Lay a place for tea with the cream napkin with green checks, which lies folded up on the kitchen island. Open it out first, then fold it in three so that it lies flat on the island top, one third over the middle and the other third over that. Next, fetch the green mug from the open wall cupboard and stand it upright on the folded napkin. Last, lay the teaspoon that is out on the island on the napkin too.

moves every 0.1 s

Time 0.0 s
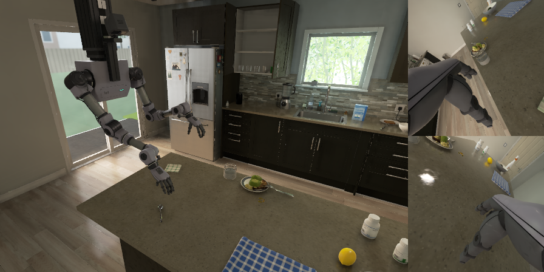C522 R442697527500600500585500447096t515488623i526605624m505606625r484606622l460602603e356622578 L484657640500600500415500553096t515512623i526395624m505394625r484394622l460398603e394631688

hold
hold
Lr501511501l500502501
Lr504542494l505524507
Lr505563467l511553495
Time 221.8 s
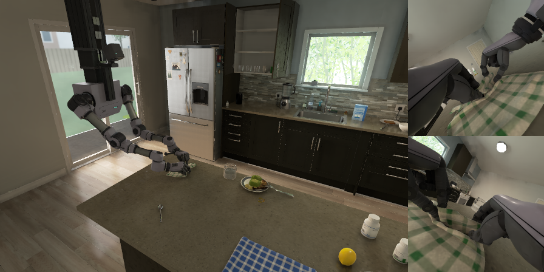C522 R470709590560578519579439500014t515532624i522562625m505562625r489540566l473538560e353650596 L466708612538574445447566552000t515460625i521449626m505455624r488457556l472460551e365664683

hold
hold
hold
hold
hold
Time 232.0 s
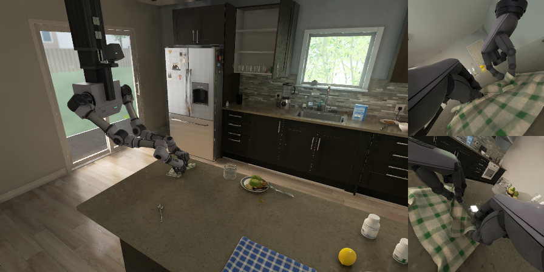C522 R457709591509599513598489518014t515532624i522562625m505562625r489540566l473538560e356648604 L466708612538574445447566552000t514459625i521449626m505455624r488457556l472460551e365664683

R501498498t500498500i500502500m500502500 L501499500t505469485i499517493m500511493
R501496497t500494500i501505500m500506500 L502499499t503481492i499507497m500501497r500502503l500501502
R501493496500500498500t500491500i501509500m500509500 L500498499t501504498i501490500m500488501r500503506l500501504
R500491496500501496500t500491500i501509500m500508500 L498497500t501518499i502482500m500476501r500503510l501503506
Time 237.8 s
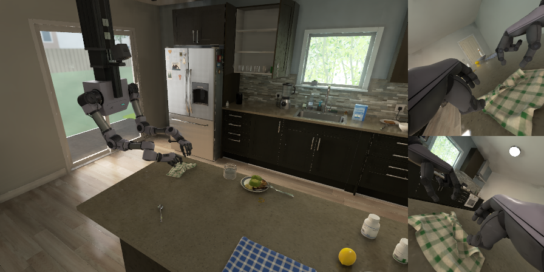C522 R453697599553583521582444513036t515521624i523572625m505572625r489540566l473538560e337663621 L468696632526582450447556564037t515479624i523428625m505427625r489460566l473463559e369664702

R496499496 B503513493
R496500496500499500500 B503512494
R496501497 B503510495
R497500497501499500500 B503509495
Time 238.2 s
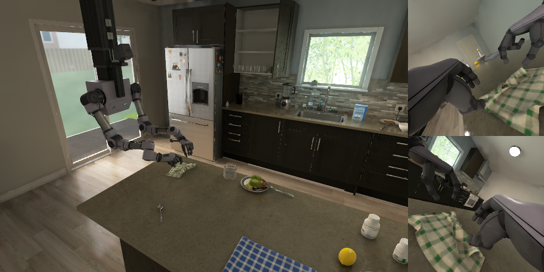C522 R453697600553583521582444513036t515521624i523572625m505572625r489540566l473538560e338664623 L470696634525582449448556565037t515479624i523428625m505427625r489460566l473463559e373664706

R498499498 B502508496
R498500498500499500500 B501506497
B501504498
B501503498
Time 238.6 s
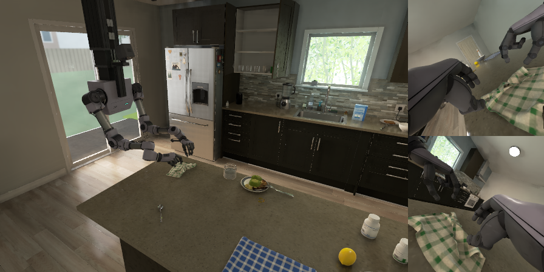C522 R453697600553582521582444513036t515521624i523572625m505572625r489540566l473538560e339664624 L471696635525582449448556565037t515479624i523428625m505427625r489460566l473463559e375664707

R500500499
hold
hold
hold
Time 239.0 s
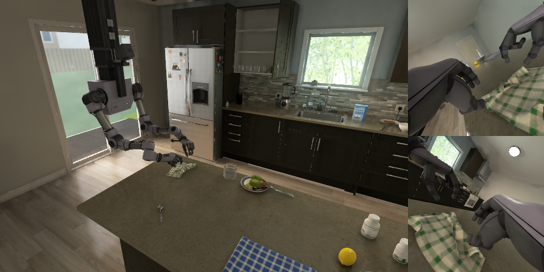C522 R453697600553582521582444513036t515521624i523572625m505572625r489540566l473538560e339664624 L471696634524582449449556565037t515479624i523428625m505427625r489460566l473463559e375664707

hold
R495502500501504500500t500501500i500499500 L505502498499501501500t500499500i500501500m500501500
R490505500502508500500m500499500 L511505495498502502500t500497500
R486509501504512500500 L517507493498503502500t500492499i500503499m500503499r500500498l500499499
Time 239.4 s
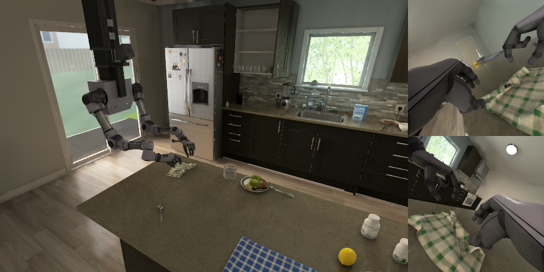C522 R451698599554582519583444507035t515522624i523571625m505572625r489540566l473538560e336666626 L474697633522582447449556565035t515478624i523428625m505428625r489460566l473463559e379663708

R485509500504514499500 L520509492498504502500t500500501i500500501m500501500r500500501l500499501
R487511500503512499500 L520510492498504502500i500499500r500500501l500500501
R493511500502508499500 L516510493498503502500t500503501m500499501r500500501
R498512500502504500500 L511509494t500501500
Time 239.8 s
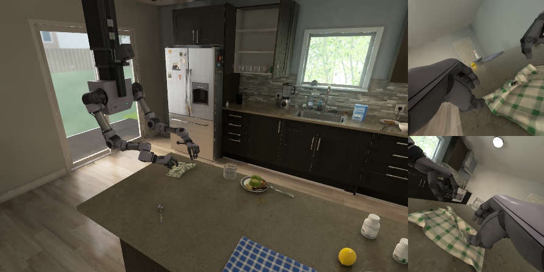C522 R446702599557581514582443492034t515522624i523571625m505571625r489540566l473538560e329669633 L480701630518581444450556566034t515477625i523429625m505429625r489460566l473462560e392656707

R501511500 L506509497
R502509500 L501508498
R501507500 L500505498
R501503500
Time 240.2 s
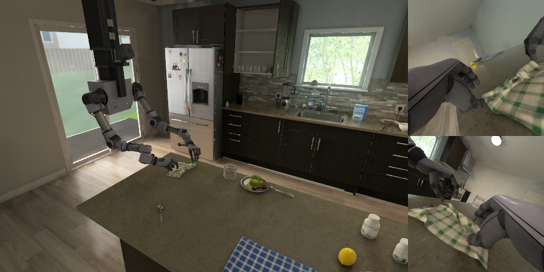C522 R447706599557581514582443489034t515522624i523571625m505571625r489540566l473538560e330669633 L483704628517581443451556566034t515478625i523428625m505429626r489460566l473463560e396653707

hold
L500500500
hold
L500501500
R502502500 L500502498
R503503500 L500504497
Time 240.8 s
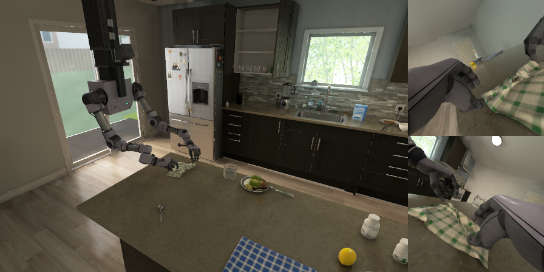C522 R447707599557581514582444490034t515522624i523571625m505571625r489540566l473538560e330668632 L483705628517581444451556566034t515478625i523428625m505429626r489460566l473463560e397653706

R505503500 L499505495
R506502501 L499506494
R507501501 L500505494
R507500500 L502503494
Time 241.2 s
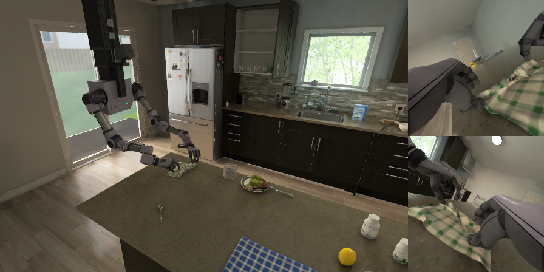C522 R449708600557581514582444490034t515522624i523571625m505571625r489540566l473538560e333667632 L482707626517581443451556566034t515478625i523428625m505429626r489460566l473463560e399650705

R506500500 L503501494
R506500500 L503501493500501501500
R506500500 L503501494
R507500500 L504500494500500500500
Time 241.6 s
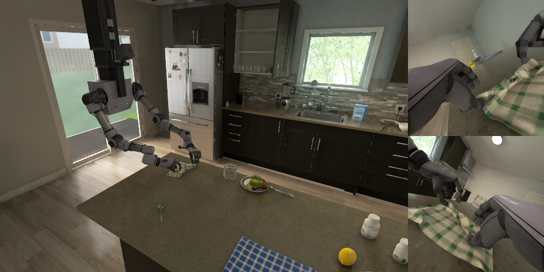C522 R452708600557581514582444490034t515522624i523571625m505571625r489540566l473538560e335666631 L484708623516581443451556566034t515478625i523428625m505429626r489460566l473463560e405644703

R505500500 L502500495e519477495
R503500500 L502499497e520473495
Le513482497
hold
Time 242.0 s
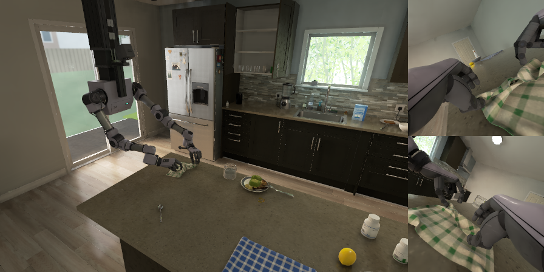C522 R454708600557581514582444490034t515522624i523571625m505571625r489540566l473538560e337666631 L485708622516581443451556566034t515478625i523428625m505429626r489460566l473463560e411635701

hold
hold
hold
hold
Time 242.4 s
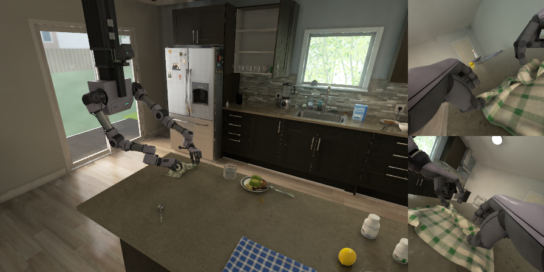C522 R454708600557581514582444490034t515522624i523571625m505571625r489540566l473538560e337666631 L485708622516581443451556566034t515478625i523428625m505429626r489460566l473463560e412635701

R501502501499498505500t500503500i500496500m500497500 L499501501t500496500i500502501m500504500
R501503500499497510500t500507500i499493500m500493500 L499502502t500494500i499506501m500508500
R502502500499497512500t500510500i499495500m500495500 L500502502i499509500m500506500e500501502
R501503501498496512500t500504500i499494500m500495500 L499502502t500495500i499506500m500506500e499502502
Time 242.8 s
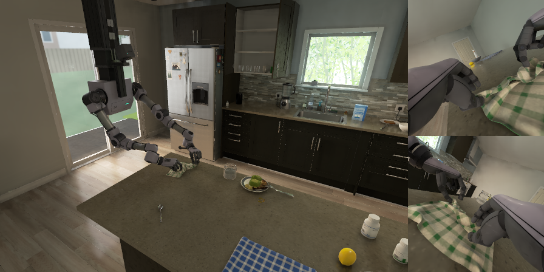C522 R454709600547587515588453493022t515528624i522566626m505566625r489540566l473538560e340664631 L484708622516581443451556566023t515473625i522434626m505435626r489460566l473463560e412635701

R501502502498496513500t500504500i500495500m500495500 Lt500495500i500505500m500504500
R500502501498496513500t500502499i500497499m500498499 L499502501i500503500
R500502500499497512500t501512497i500494498m500494498r500500498l500500498 L499502501t500494499i500505499m500504499r500500499l500500499
R500502500499497511500t500501500i500499500m500499500r500500501l500499500 L498502502t500499500i500501500m500501500r500500499l500500499
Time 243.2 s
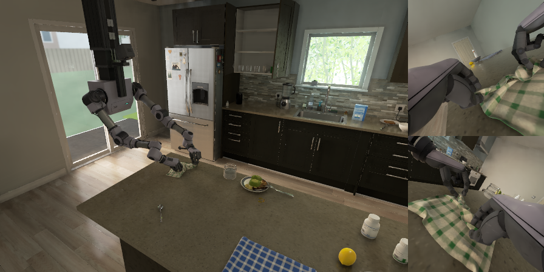C522 R453711600528595515596472500008t515537623i522559624m505560624r489540565l473538559e346661630 L484709623516581443451556566011t515466624i522440625m505440625r489460566l473463559e411636702

R500501501499498507500t500501500i500499500m500499500r500499500 Lr500500501l500499500
R501499500499499503500t501506498i500496499m500497499r500500498l500501498 Lt500501500i500499500m500499500r500500501
Rt500498501i500502501m500501501r500500501l500501500 Ll500500501
R500500500i500503501r500500501
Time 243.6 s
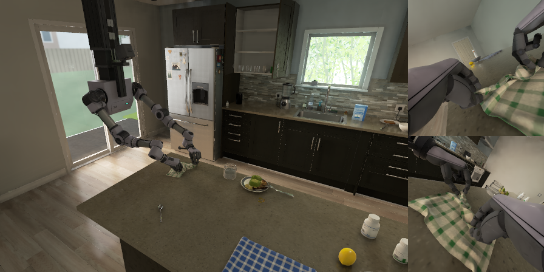C522 R453711600523596515597476501007t515537623i522559625m505560625r489540565l473538558e349659629 L483709623516581443451556566013t515467624i522439625m505440625r489460566l473462560e413634702

hold
hold
Rt500499500
R500500500499500501500t500503500i500497500m500497500 Lt500498500i500502500m500502500
R500500501498500504500t500505500i500495500m500495500 L500501501499500499500t500496500i500505500m500505500
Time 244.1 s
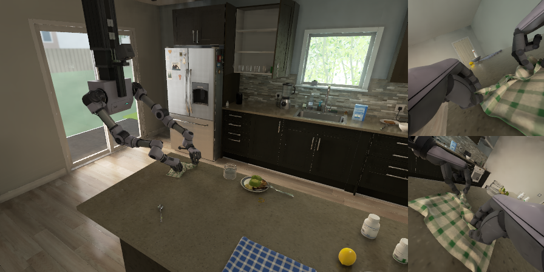C522 R453711600523596514597476502012t515533624i522561625m505561626r489540566l473538559e349659630 L484709623516581443451556566013t515467624i522439625m505440625r489460566l473462560e413634702

R501501501496499506500i499495500m500494500 L499501502498500499500t500496500
R501501501495499507500t500505500i499494500m500494500 L498502502498499499500t500496500i499505500m500505500
R500500501495499507500t500504500i499494500m500494500 L500501501498499499500t500496500i499505500m500505500
R499500500t500504500i499494500m500494500 L499501501t500496500i499506500m500505500
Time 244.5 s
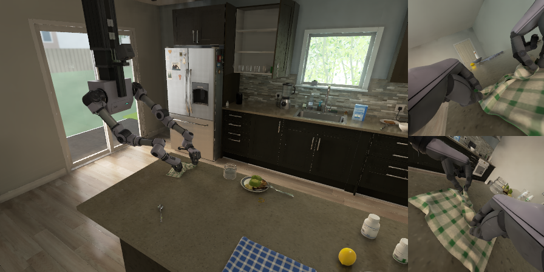C522 R453711600513599508599486504000t515540625i521554626m505553626r489540566l473538559e352657631 L484710624518579441451559564001t515462624i521446626m505446625r489460566l473462560e412636703

Rt500506500i499493499m500494500 L498502502t500496500i499506499m500505500
Rm500495499 Lt500495500i499506498m500505500
Rt500506498i500495498 Lt500493499
Rt502519493i499489496m500490495r500500498l500500499 Lt501494499i500504499m500502499
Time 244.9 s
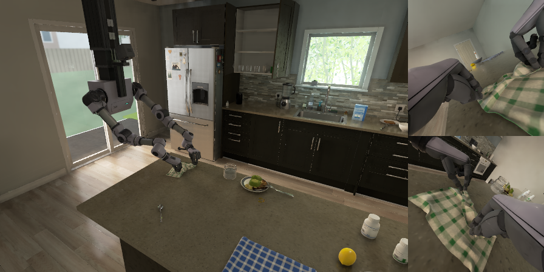C522 R453711600512599508599487504000t515539626i521551626m505550627r489540566l473538559e353656631 L483710624518579441451559564000t514462626i521449626m505450627r489460566l473462560e412635703

Rt504529487i499484493m500485491r500500497l500500497 Lt502483494i499510497m500508495r500500498l500500498
Rt505536484i499482492m500483490r500500497 Lt504472488i499515494m500513492r500500497
Rr500500497l500500498 Lt505467484i499518492m500516490r500500497l500500497
Rt505534484r500500497l500500498 Lm500515491r500500497
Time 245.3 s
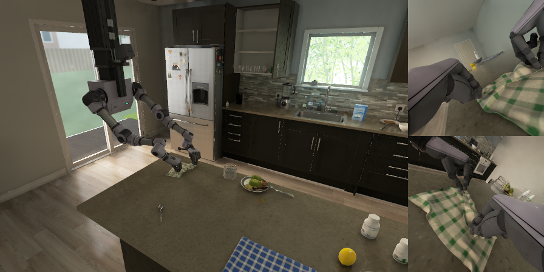C522 R453711600512599508599487504000t514540626i521549625m505548626r489540562l473538556e353656631 L483710624518579441451559564000t514459625i521449626m505453625r489460564l473462558e412635703

Rr500500497l500500498 Lr500500497l500500498
Rm500484490r500500497l500500498 Lr500500497l500500498
Rr500501497l500501498 Lr500500497l500500498
Rl500501498 Lr500499497l500500498
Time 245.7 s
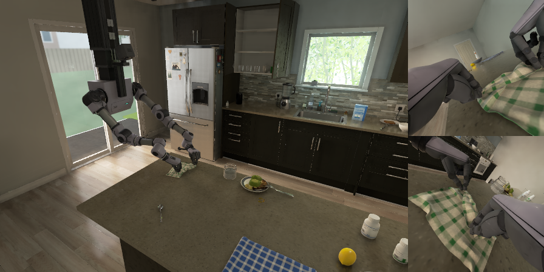C522 R453711600512599508599487504000t514540626i521549625m505548626r489540558l473538554e353656631 L483710624518579441451559564000t515458625i521449626m505454624r489460560l473462555e412635703

Rt505534483r500501498l500501498 Lr500499497l500499498
Rr500501499l500501498 Ll500499498
Rr500501499 Lr500499498l500499498
Rr500501499l500501499 Ll500499498
Rr500501499 Lr500499499
Ll500499499
Lr500499500
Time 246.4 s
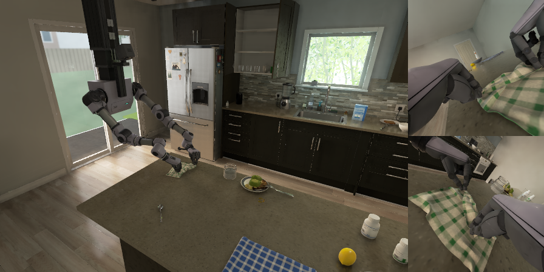C522 R453711600512599508599487504000t514540625i521549625m505548626r488543556l472540551e353656631 L483710624518579441451559564000t515458625i521449626m505454624r488458556l472460551e412635703

L500500499
L499499498500501500500
L497499496500502500500e489513500
L497498496500503500500e483521501
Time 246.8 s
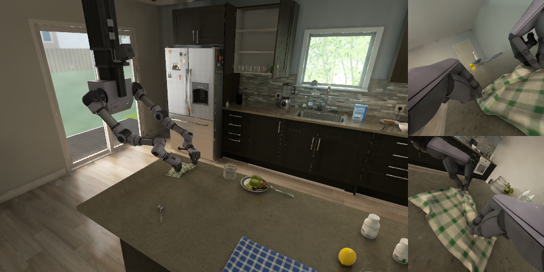C522 R453711600512599508599487504000t514540625i521549625m505548626r488543556l472540551e353656631 L482710623517579441452559565000t515458625i521449626m505454624r488457556l472460551e410638703

L495497496e480523501
L496493498501501500500
L497491500501500500500
L497490502501498500500
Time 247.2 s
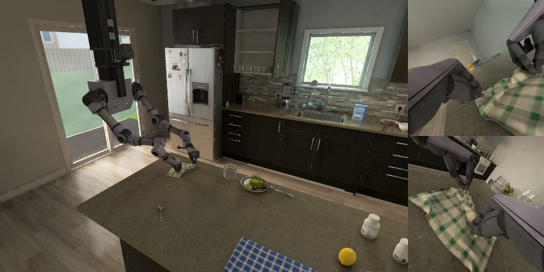C522 R453711600512599508599487504000t514540625i521549625m505548626r488543556l472540551e353656631 L481707622515579441453558566000t515458625i521449626m505454624r488457556l472460551e401647704

L498489504
L499491504500498500500
L500494503500498500500
hold
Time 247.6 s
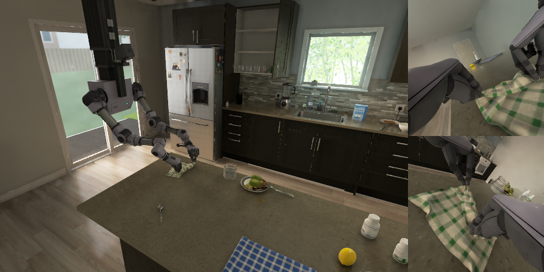C522 R453711600512599508599487504000t514540625i521549625m505548626r488543556l472540551e353656631 L480703624517580442451558565000t515458625i521449626m505454624r488457556l472460551e395653704

hold
hold
hold
hold
R501495496501498498500 L499498500
